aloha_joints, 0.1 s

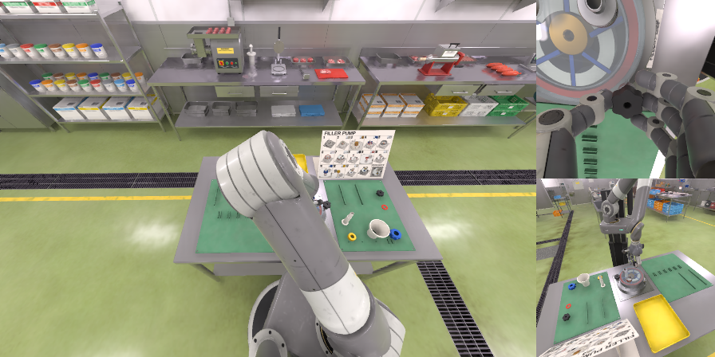R joints -77 42 -48 130 51 40 123, 389 221 116, 0 0 -100, -88 -47 0, 31, tips 0 -26 176, 30 20 177, 0 28 178, -30 18 176. Torso joints 906. Base. Camera 7 187 911, 55 25 -80, 41 -91 0
[-1.343, 0.736, -0.839, 2.274, 0.881, 0.706, 2.148, 0.20, 0.000, -0.026, 0.176, 0.030, 0.020, 0.177, 0.000, 0.028, 0.178, -0.030, 0.018, 0.176, 0.906, 0.000, 0.000, 0.000]

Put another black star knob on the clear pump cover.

[-1.355, 0.751, -0.850, 2.273, 0.901, 0.717, 2.208, 0.11, 0.000, -0.018, 0.174, 0.030, 0.020, 0.177, 0.000, 0.015, 0.174, -0.030, 0.018, 0.176, 0.906, 0.000, 0.000, 0.000]
